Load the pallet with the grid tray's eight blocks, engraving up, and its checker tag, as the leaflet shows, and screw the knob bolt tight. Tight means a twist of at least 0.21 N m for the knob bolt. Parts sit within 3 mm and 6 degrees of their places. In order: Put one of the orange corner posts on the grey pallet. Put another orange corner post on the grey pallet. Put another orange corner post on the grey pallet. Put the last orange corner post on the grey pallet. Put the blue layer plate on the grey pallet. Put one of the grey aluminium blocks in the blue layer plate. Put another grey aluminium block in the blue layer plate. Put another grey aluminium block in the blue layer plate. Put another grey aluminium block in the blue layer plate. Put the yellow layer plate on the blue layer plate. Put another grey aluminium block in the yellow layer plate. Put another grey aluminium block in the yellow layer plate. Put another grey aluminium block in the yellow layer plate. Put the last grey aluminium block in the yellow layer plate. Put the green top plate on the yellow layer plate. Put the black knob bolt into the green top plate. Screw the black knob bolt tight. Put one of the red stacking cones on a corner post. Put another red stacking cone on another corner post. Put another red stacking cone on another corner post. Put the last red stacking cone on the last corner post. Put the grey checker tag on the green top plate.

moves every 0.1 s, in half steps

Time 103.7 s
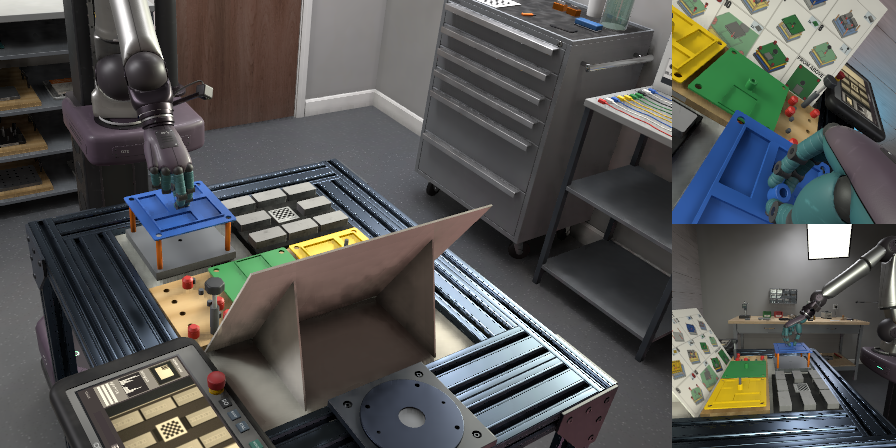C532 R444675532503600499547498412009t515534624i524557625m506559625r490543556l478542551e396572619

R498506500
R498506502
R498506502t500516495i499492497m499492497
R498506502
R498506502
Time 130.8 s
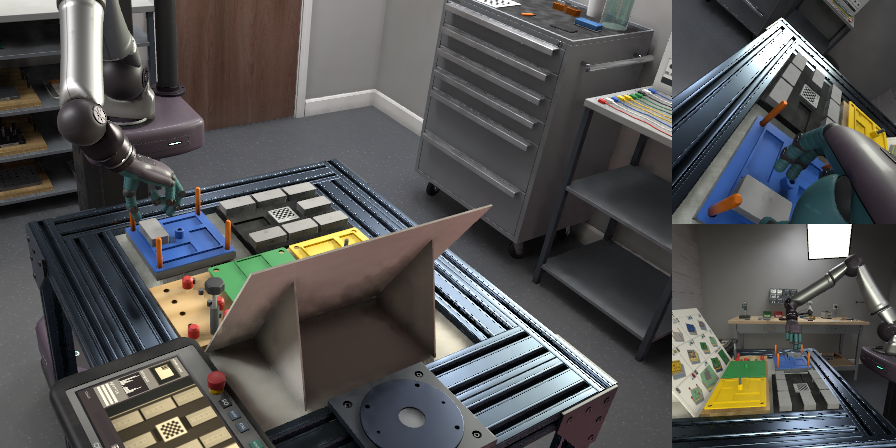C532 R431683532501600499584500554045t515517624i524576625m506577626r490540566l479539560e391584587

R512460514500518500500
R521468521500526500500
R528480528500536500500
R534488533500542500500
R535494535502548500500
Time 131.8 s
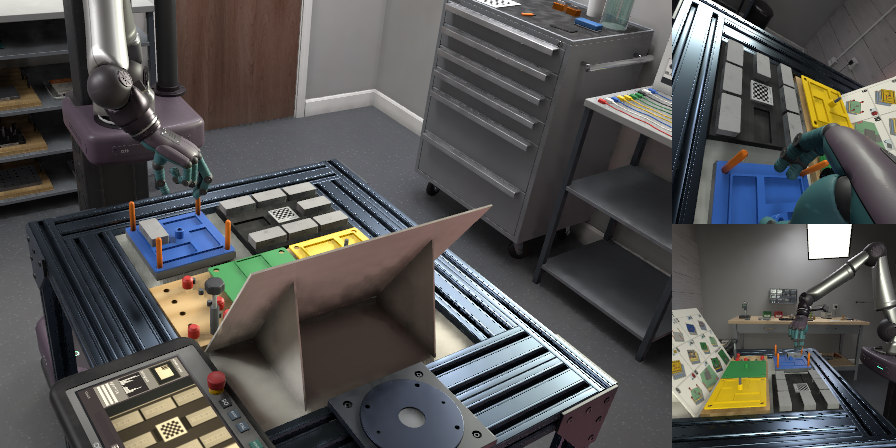C532 R444676543501600499600499504045t515517624i524576625m506577626r490540566l479539560e394574608

R535496537500550500500
R535496539500548500500
R535498539500548500500
R535500539500548500500
R535502537500550500500
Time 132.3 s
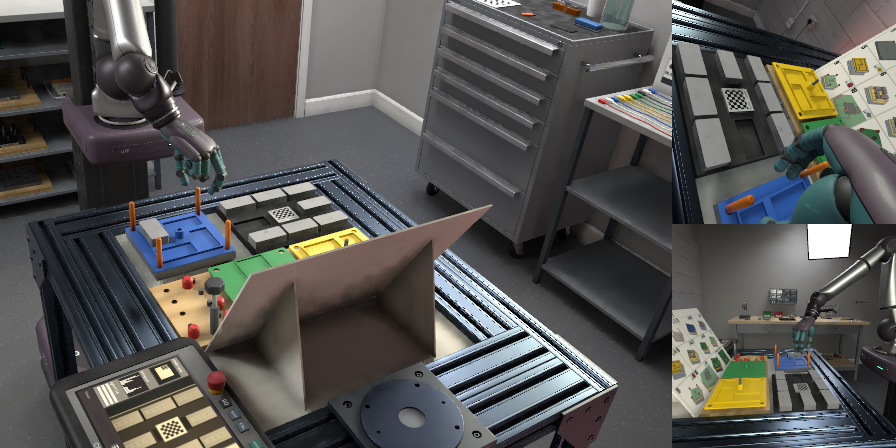C532 R451676551500600499595500470045t515517624i524576625m506577626r490540566l479539560e395571620

R535502537500550500500
R535502537500550500500
R535502535500548500500
R534500533500546500500
R530496529500542498500
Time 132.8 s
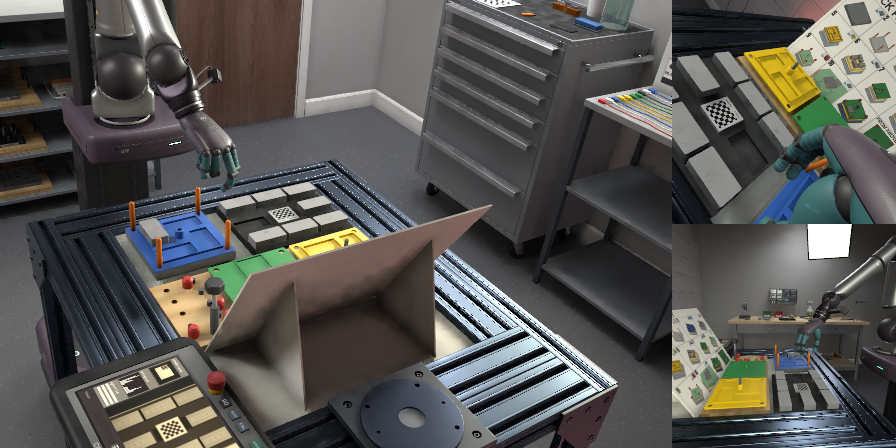C532 R458677558499600500580501440045t515517624i524576625m506577626r490540566l479539560e395570628

R529496526500538498500
R529500526500534498500
R529504526500534498500
R527510526500532498500
R523516523498528498500
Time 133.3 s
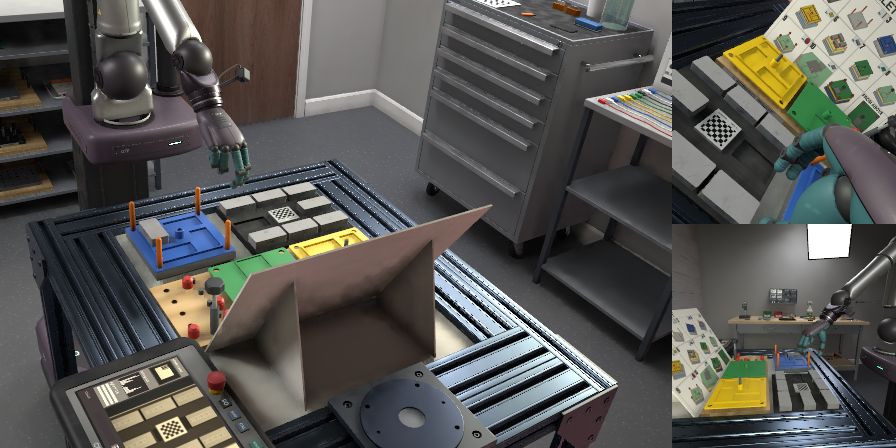C532 R464678563500600500563501422045t515517624i524576625m506577626r490540566l479539560e396570631

R521526521498522500500
R520534519
R516540514500508500500
R510542512
R505536509
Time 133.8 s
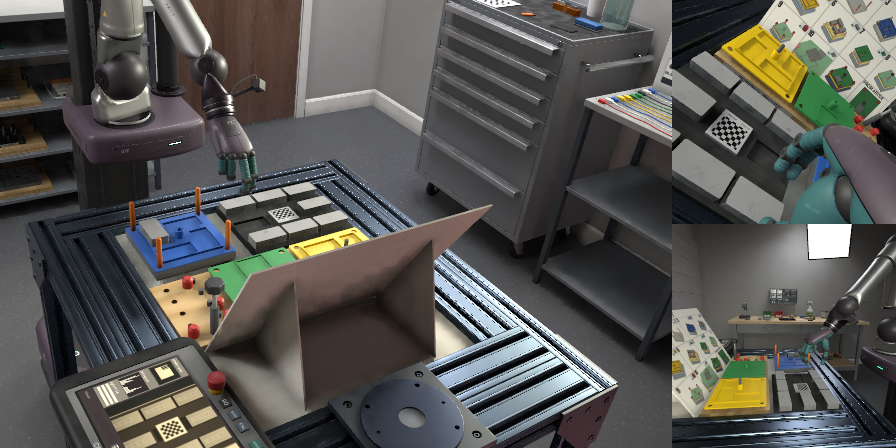C532 R468684567500600500555500416045t515517624i524576625m506577626r490540566l479539560e402571628

R501528508
R499518506
hold
hold
hold
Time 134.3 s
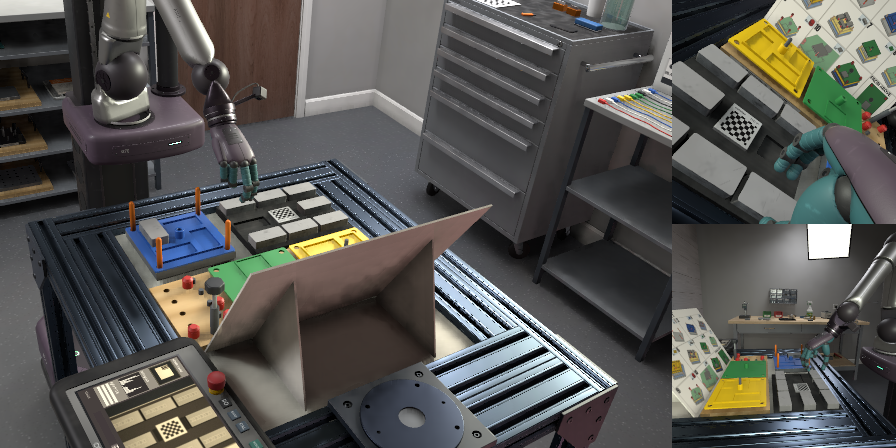C532 R469688568500600500555500416045t515517624i524576625m506577626r490540566l479539560e405571626

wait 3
R498502500
R498504498
R498510498
R496514497500502498500
R496518497
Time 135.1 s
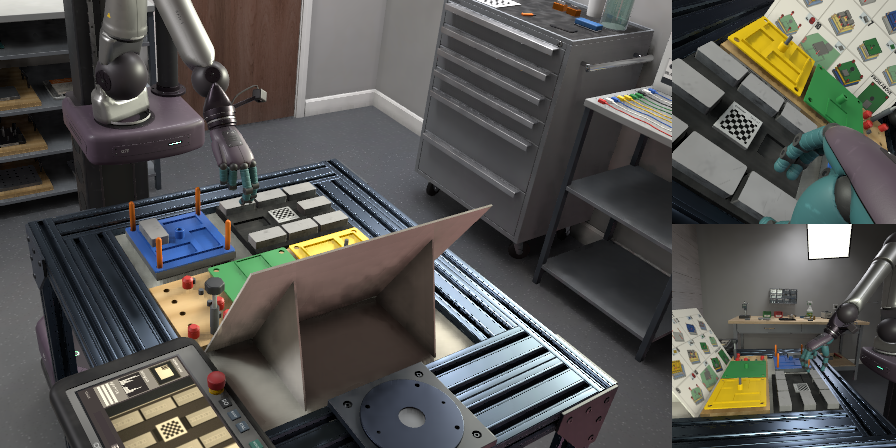C532 R469690568500600500554500416045t515517624i524576625m506577626r490540566l479539560e406571626

R496520497
R498520500
R498520500
R500518500
R498518502
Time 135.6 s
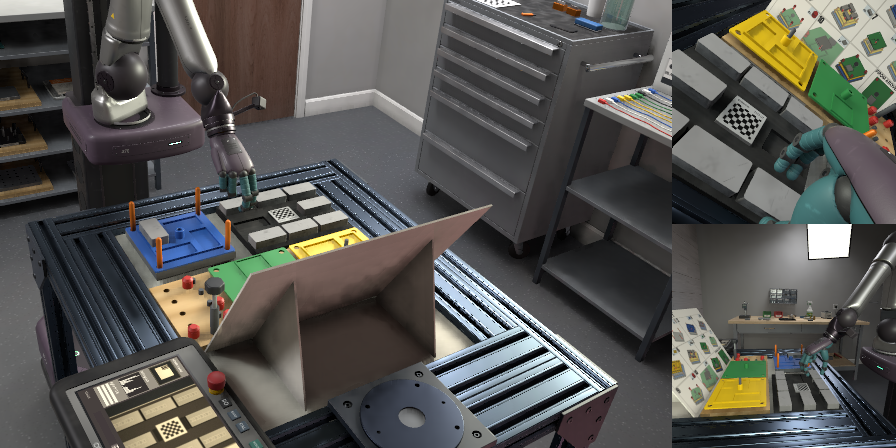C532 R469694567500600500554500416045t515517624i524576625m506577626r490540566l479539560e412572625

R498514502e523506507
R496510501
hold
hold
hold
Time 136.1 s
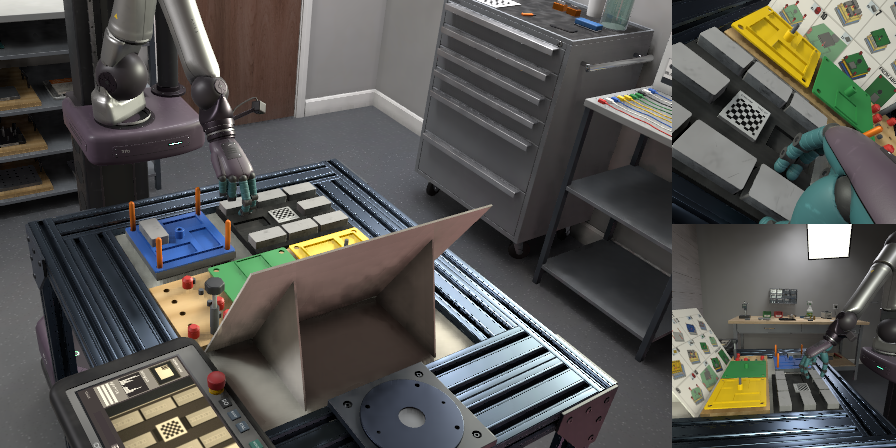C532 R469696567500600500554500416045t515517624i524576625m506577626r490540566l479539560e415573626

hold
Rm501500500
hold
Rt500505500i500495500m500494500
hold
Rt500505500i500495500
Rt500504500i500495500m500494500
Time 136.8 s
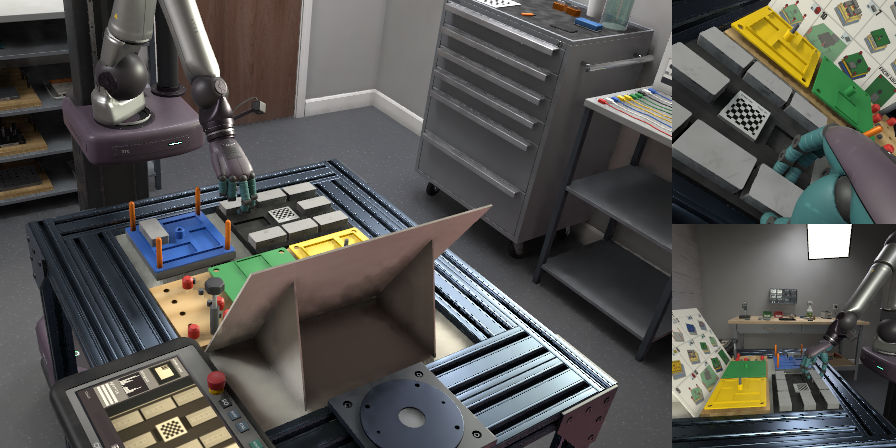C532 R469696567500600500554500416036t515521624i524572625m506572626r490540566l479539560e415573626

Rt500504500i500495500m500494500
Rt500499500i500495500
Rt500505499i500498499m500497499l500500499
Rt501517496i499494498m500493497r500500497l500500498
Rt502528492i499490497m500489495l501500497
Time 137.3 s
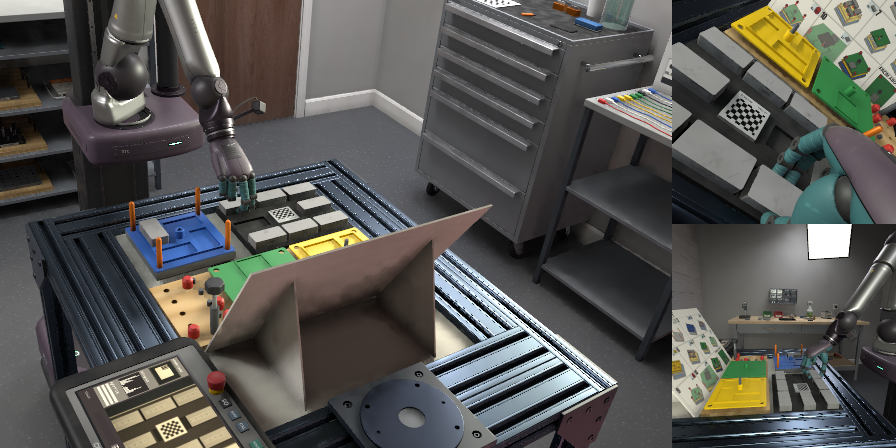C532 R469696567500600500554500416031t515522624i524568625m506567626r490540566l478539559e415573626

Rt503530491i498487497m500488495r500500497
Ri498486496m499486494r500500497l501501497
Rr500500497
Rr500500497l501500498
Ri499486496r500500497l500500498
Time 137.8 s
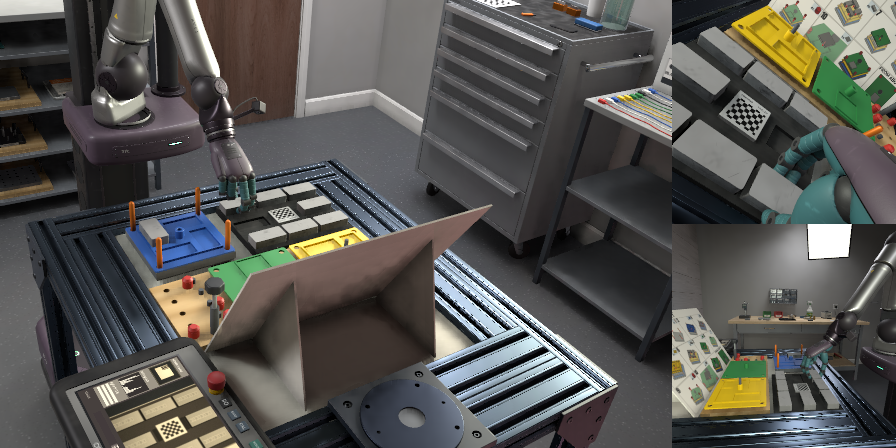C532 R469696567500600500554500416028t515524624i523567625m506567625r490540560l479539555e415573626

hold
Rt502529490r500501497l500500498
R498498500
Rl500501498
hold
Rm500486495r499501499
R498498498
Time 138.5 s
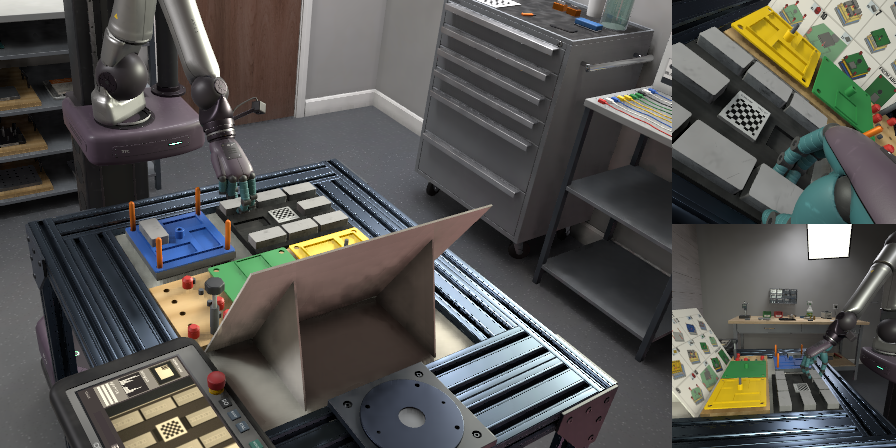C532 R469696567500600500554500416028t515524624i524567625m506568625r490541557l479541552e415573626

Rl500501499
Rr500501499
hold
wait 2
R498496500
R498492500
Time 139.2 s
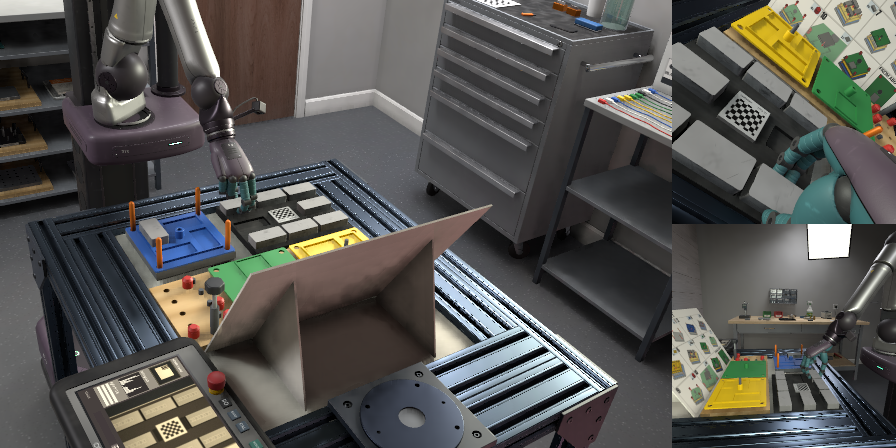C532 R469696567500600500554500416028t515524624i524567625m507567625r490542556l478542551e415573626

R498486500
R498480500
R496474499
R496464499
R496456501
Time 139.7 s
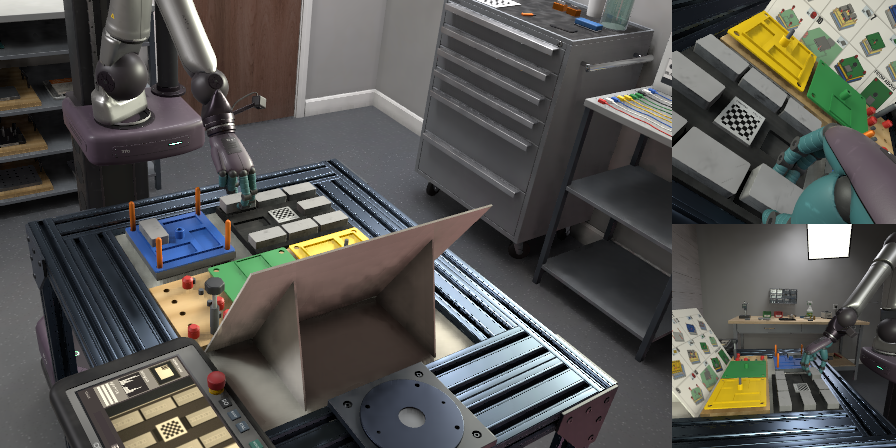C532 R469692567500600500554500416028t515524624i524567625m507568626r490542556l478542551e410572626

R494446499
R492438497
R489434492
R482434487
R473442478498498500500
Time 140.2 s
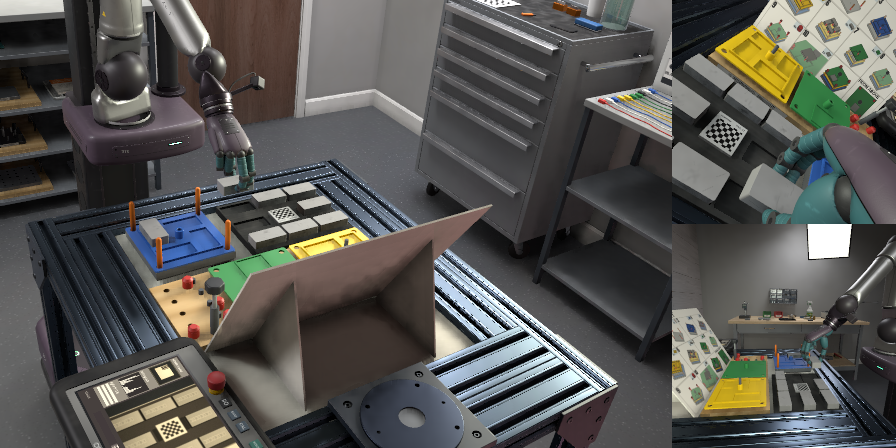C532 R467681566500600500554500416028t515524624i524567625m507568626r490542556l478542551e399570630

R464450469
R452466457
R443476447
R436486440498500500500
R430494438
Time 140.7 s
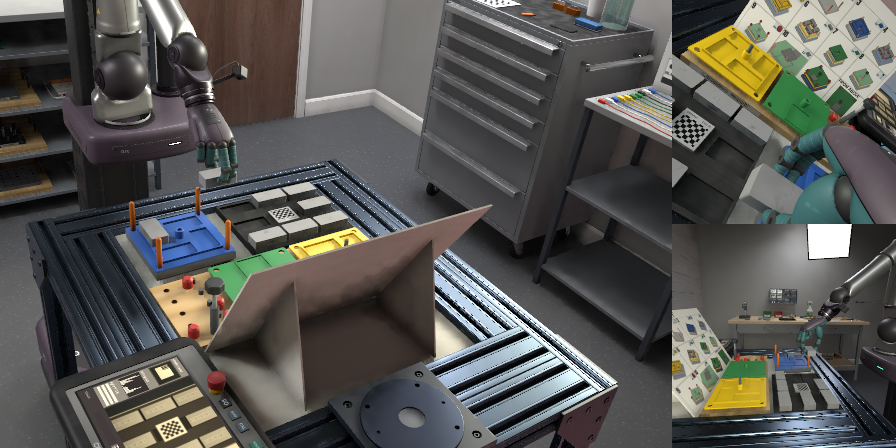C532 R458674557501600499554499416028t515524624i524567625m507568626r490542556l478542551e394570633

R430502438498498502500t503528491r500501500
R434508440498498502500
R445516448
R456526457
R470538471498500500500
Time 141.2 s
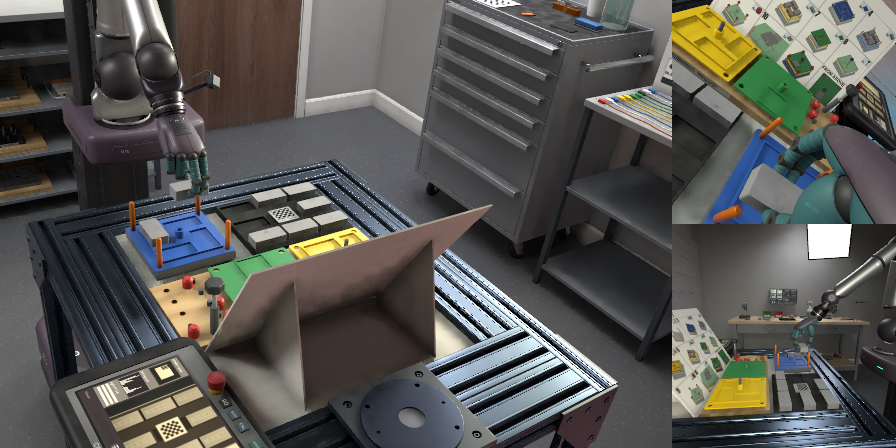C532 R446676546500600498555499416028t515524624i524567625m507568626r490543556l478542551e396570629

R480544481
R489548490
R493548495
R496542497
R498536500
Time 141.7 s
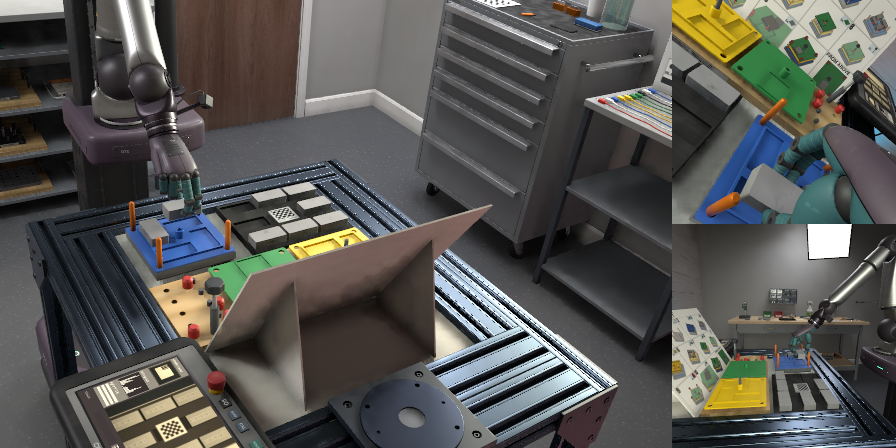C532 R444685543500600498555498416028t515524624i524567625m507568626r490543556l478542551e398571620

R498526502
R499516504
R499508504
hold
hold
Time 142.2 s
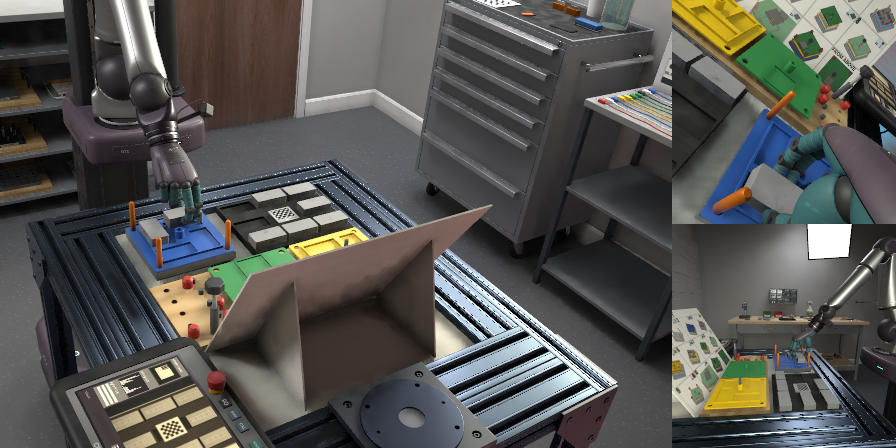C532 R444689543500600498555498416028t515524624i524567625m507568626r490543556l478542551e397572616

hold
hold
hold
R498500502t504528490
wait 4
R498500502
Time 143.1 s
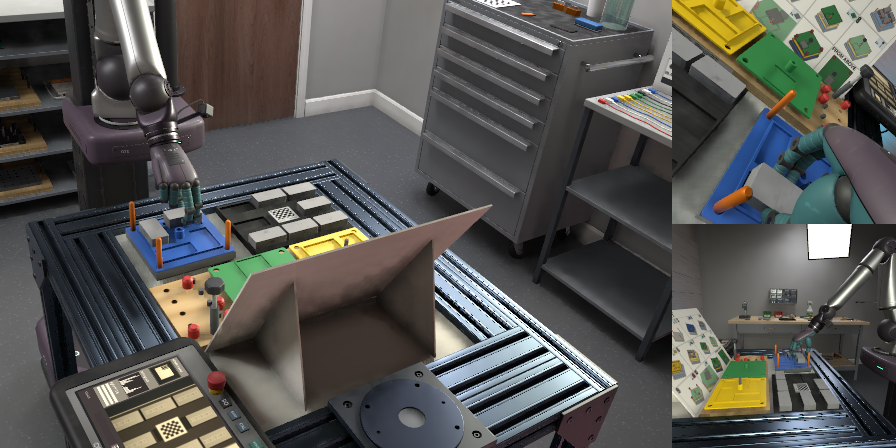C532 R444690543500600498555498416028t516525624i524568625m507567626r490543556l478542551e397572616

R500500502500498500500
R499502504
R497504504500496500500
R497504504
R497502504
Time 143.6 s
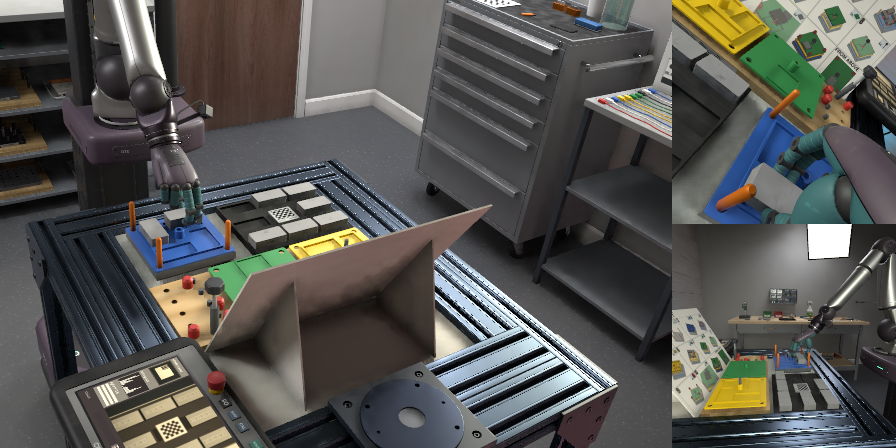C532 R444691544500600498556498417028t516525624i524568625m507567626r490543556l478542551e396572615

R497502504502498500500
hold
hold
hold
R496498497498498498500
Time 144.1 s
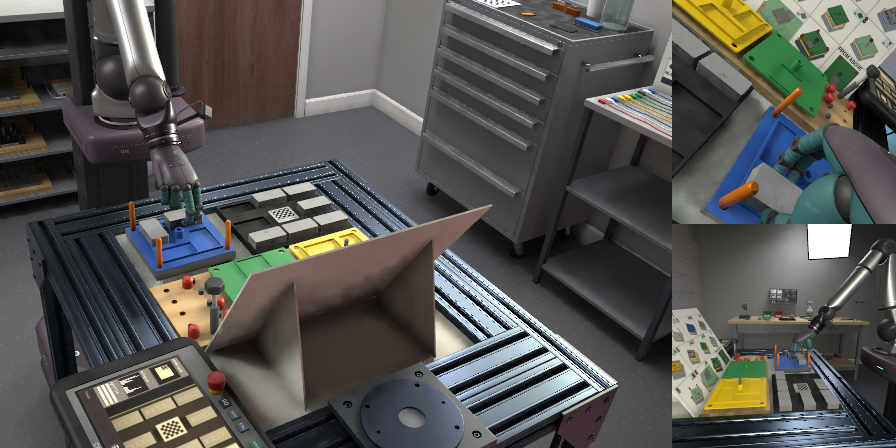C532 R444691544500600499557499418028t516525624i524568625m507567626r490543556l478542551e396572614

R495498495
hold
R496498497498500498500t502528491m499486494
hold
hold
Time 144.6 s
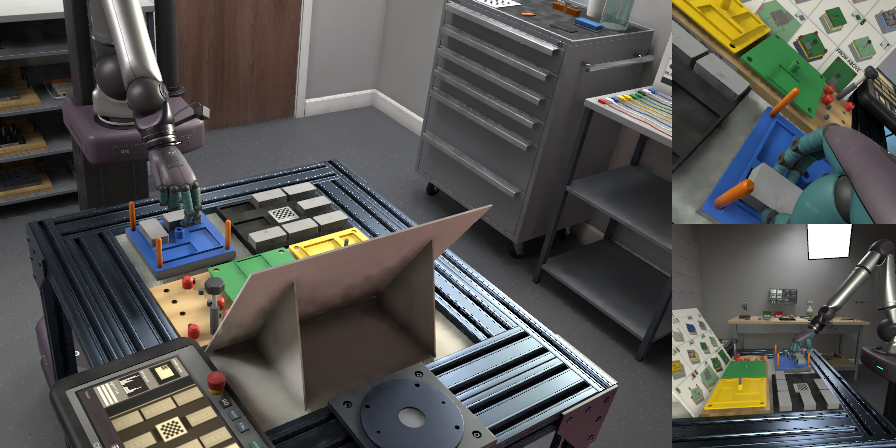C532 R444691543501600498557498418028t516524624i524568625m506567625r490543556l478542551e393573613

hold
R500498502
hold
R499498504
R499500504
R499500504
hold
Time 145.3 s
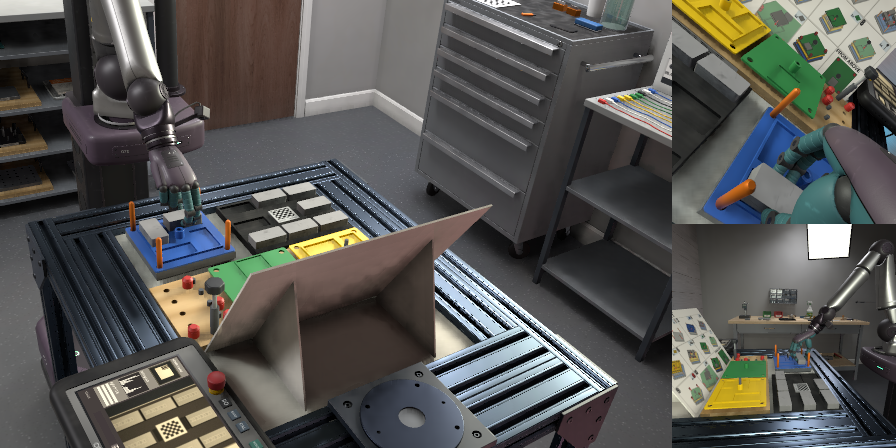C532 R444691543501600498557497418028t516524624i524568625m506567625r490543556l478542551e393573613

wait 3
R498498502
R498500502
R498502502
Rt501528491
R498504500
R498504500
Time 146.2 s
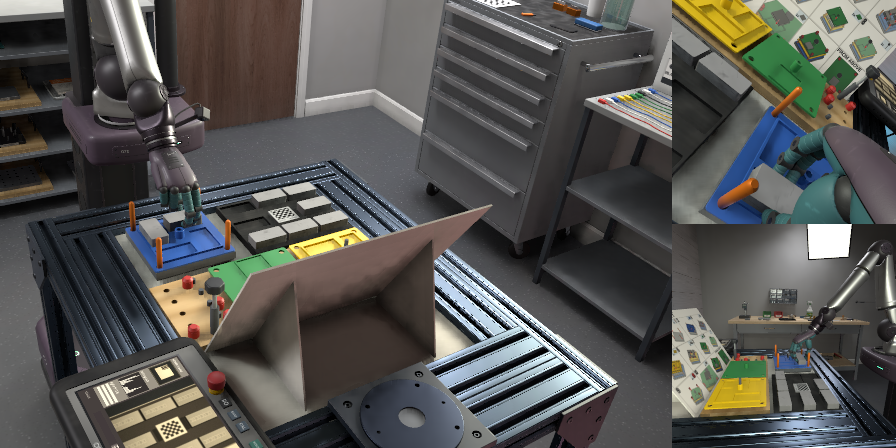C532 R444692544501600498557497418028t515524624i524567625m506567625r490543556l478542551e393573612

hold
hold
R500500502
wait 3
Rt501515496i499493498m500493497
Rt501500500i500499500m500499500
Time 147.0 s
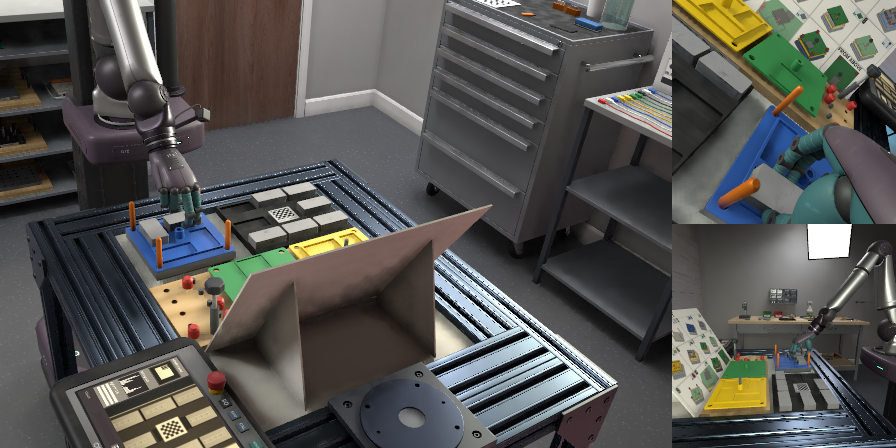C532 R444692544501600498557497418028t515524624i524567625m506567625r490543556l478542551e393573611

Rt500498500i500502500m500502500
Rt500496500i500504500m500504500
Rt500493500i500509500m500509500r500499502l500499501
Rt500493500r500500504l501497503
Rt500496500i500504500m500505500r500499504l501498505
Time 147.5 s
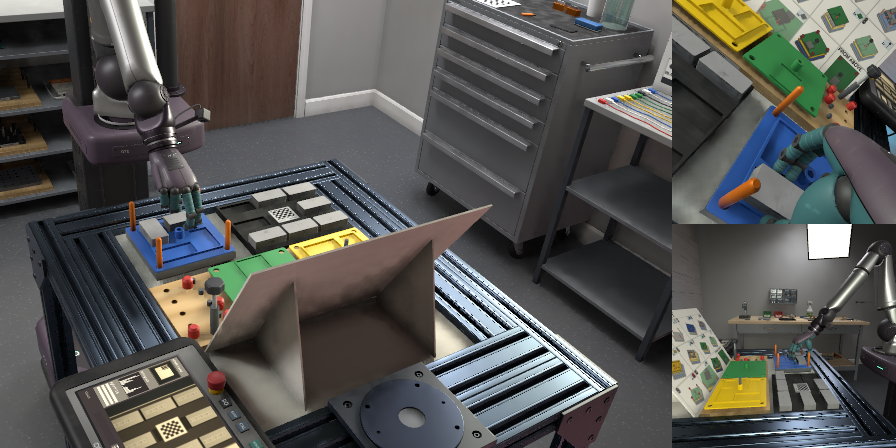C532 R444692544501600498557497418041t515518624i524574626m506574626r490542557l478541551e393573611

Rt499500500m500501500r500497504
Rt500501500r500497504l500500503
Rt500501500r500499504l500501503
Rt500501500r500501504l500500504
Rr500500502l500500502
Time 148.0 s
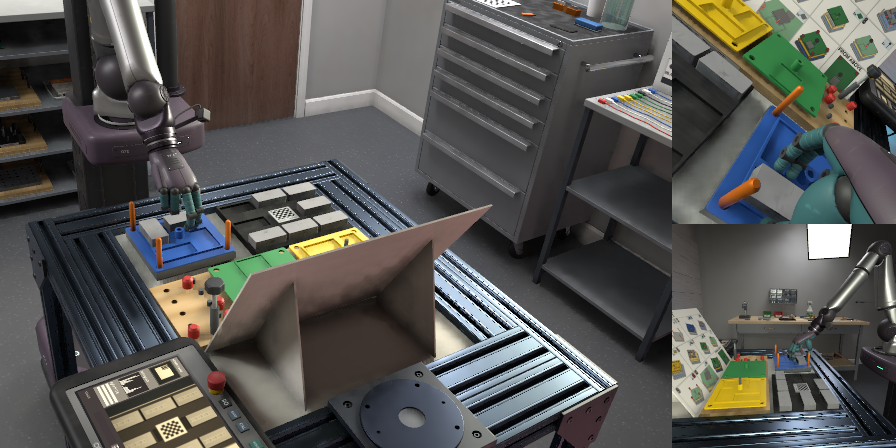C532 R444692544501600498557497418045t515517624i524576625m506577626r490540564l479540558e393573611

Rr500500502l500500501
Rl500500501
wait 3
R500494502
R500488502
R498482500
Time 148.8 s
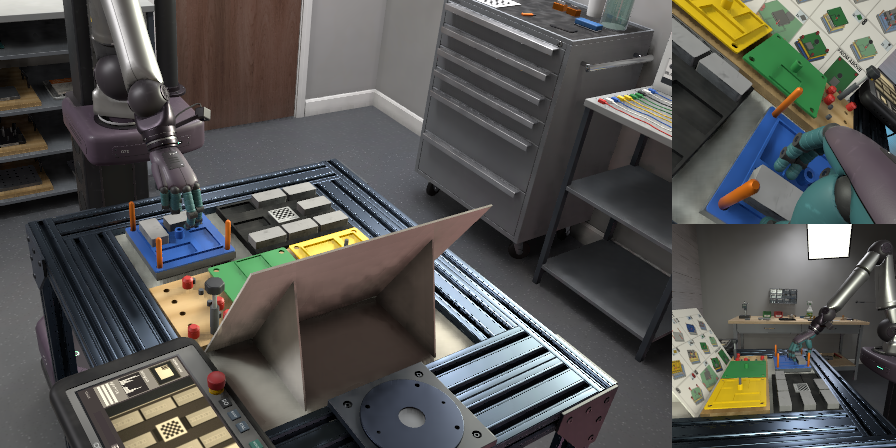C532 R444692544501600498557497418045t515517624i524576625m506577626r490540566l478539560e393573612

R498476500
R500468500
R500458502
R499450504
R502446502
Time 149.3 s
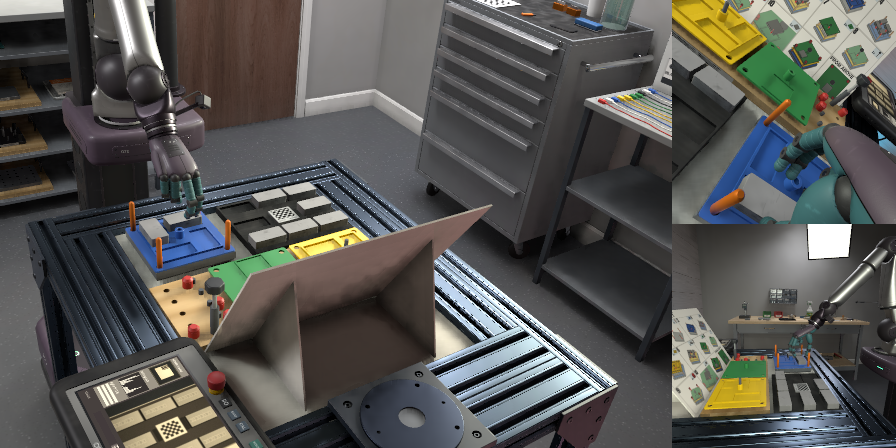C532 R444684544501600497557497418045t515517624i524576625m506577626r490540566l478539560e395571619

R508446501
R522454499
R541462496
R562474493502502500500
R578486491
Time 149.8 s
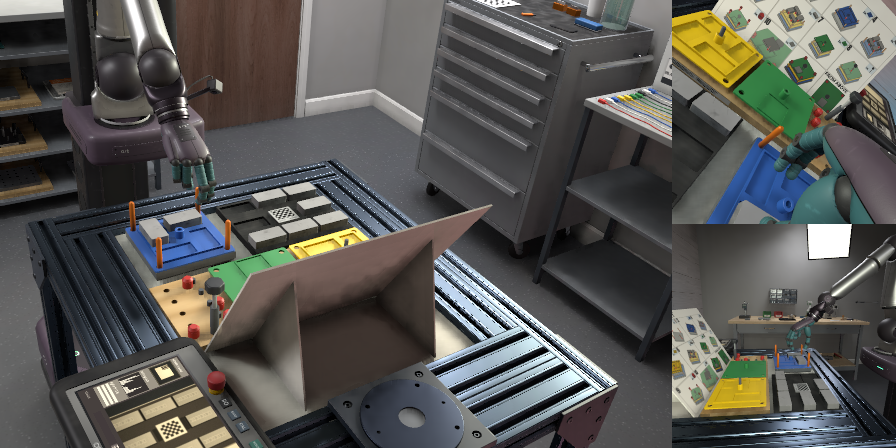C532 R452676543501600498557498418045t515517624i524576625m506577626r490540566l478539560e397571625

R590494491502504502500
R596498489e562510475
R598498490
R598500490500502500500
R592502489502504500500
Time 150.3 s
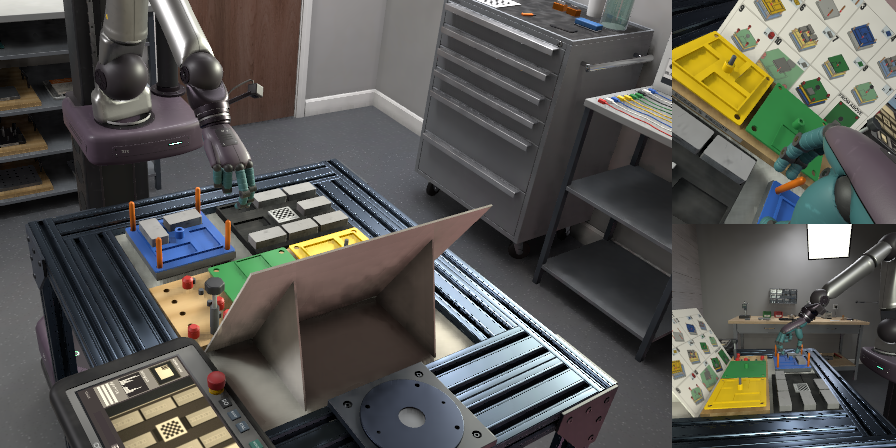C532 R471676541500600499556499417045t515517624i524576625m506577626r490540566l478539560e408573620

R586508490
R572516492
R557524496
R540534500
R529540498
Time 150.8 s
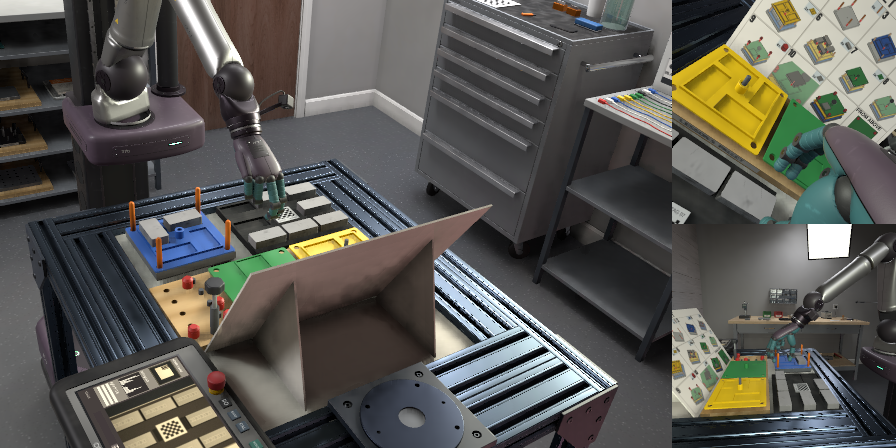C532 R484681539500600500554500416045t515517624i524576625m506577626r490540566l478539560e420576616

R520544499
R514542498
R508532499
R504522499
R500512500
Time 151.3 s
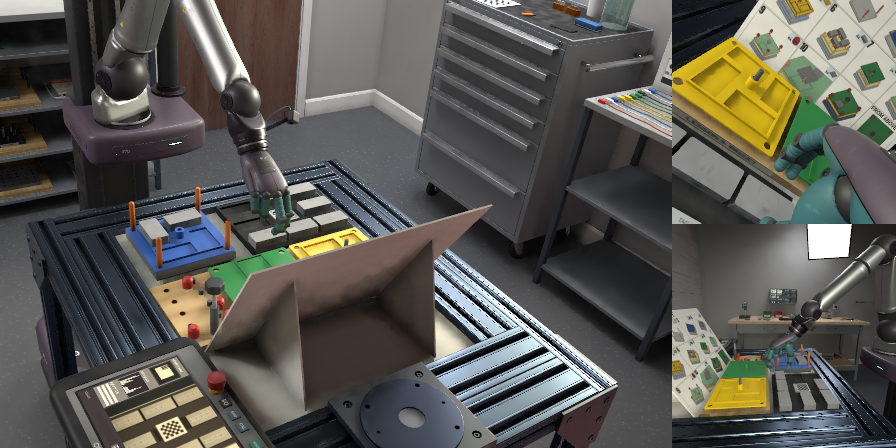C532 R487688539500600500554500416045t515517624i524576625m506577626r490540566l478539560e426579613

hold
hold
hold
R496502501
R494504501
R494508501
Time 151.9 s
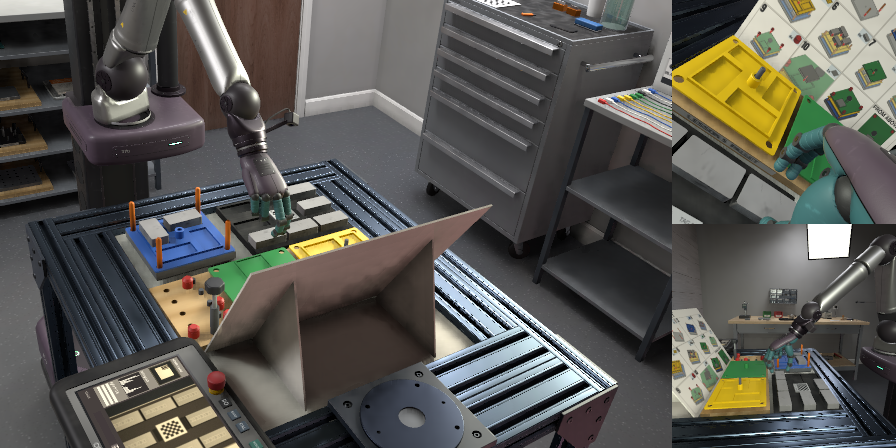C532 R487689539500600500554500416045t515517624i524576625m506577626r490540566l478539560e427580613

R494512501
R494518501500502500500
R494520501
R496522501
R494522499
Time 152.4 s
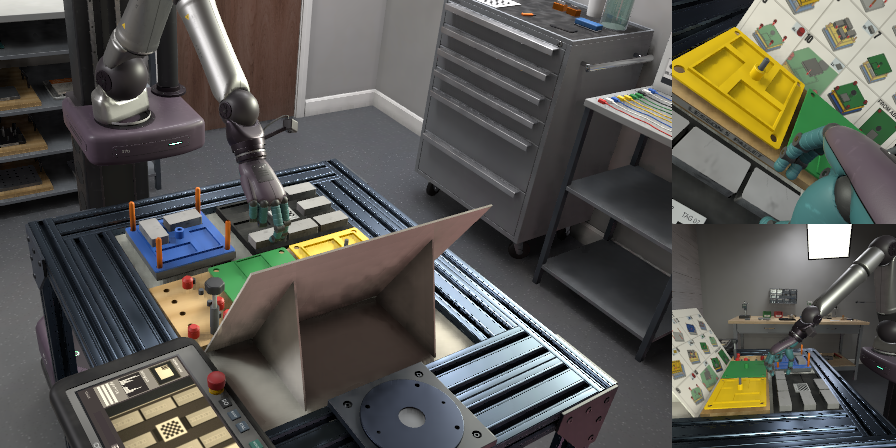C532 R486693539500600500554500416045t515517624i524576625m506577626r490540566l478539560e428581612

R496520501
R496518501
R498514502
R498510502
hold
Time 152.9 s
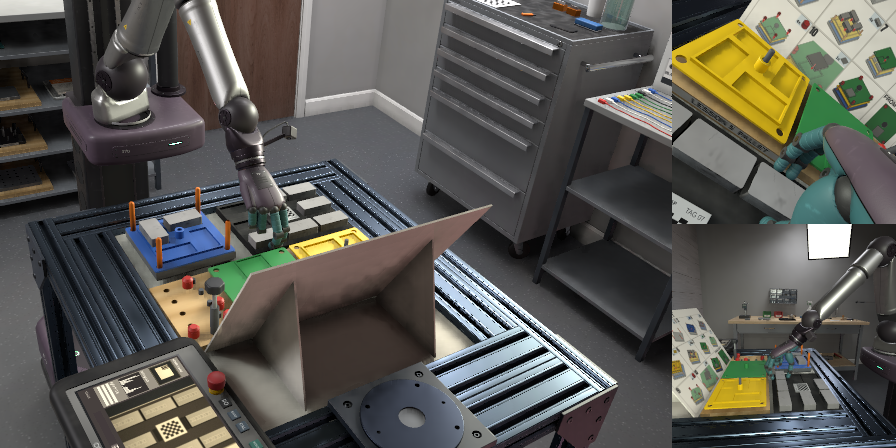C532 R486696539500600500554500416045t515517624i524576625m506577626r490540566l478539560e431582611

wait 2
Rt500505500i500495500m500494500
hold
Ri500495500
Rt500504500i500494500m500494500
Rt500504500i500495500m500495500
